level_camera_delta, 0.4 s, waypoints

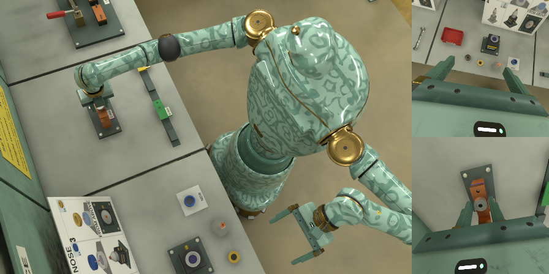R -250 1273 607, 0 100 0, 90 0 43, 36. L 329 1050 119, -57 76 -31, -43 4 90, 110. Base. Camera 1376, 10 93 37, 99 -11 0

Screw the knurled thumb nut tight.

R500500500500390500500 L500500500 B500500500
